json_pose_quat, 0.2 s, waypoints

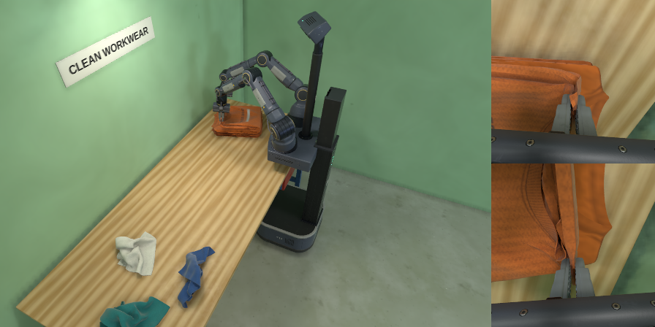R 639 -180 922, 6 3 -100, 93 37 7, 6. L 564 9 923, 6 3 -100, 93 36 7, 6. Base. Camera -362 1581 2184, 31 -66 -68, -91 -42 -1
{"right": {"position": [0.639, -0.180, 0.922], "rotation": [0.020, 0.562, 0.826, 0.029], "gripper": 0.006}, "left": {"position": [0.564, 0.009, 0.923], "rotation": [0.019, 0.565, 0.825, 0.028], "gripper": 0.006}, "base": [0.000, 0.000, 0.000]}

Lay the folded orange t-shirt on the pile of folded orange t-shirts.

{"right": {"position": [0.649, -0.176, 0.903], "rotation": [0.024, 0.564, 0.825, 0.033], "gripper": 0.004}, "left": {"position": [0.575, 0.013, 0.902], "rotation": [0.022, 0.561, 0.827, 0.035], "gripper": 0.004}}
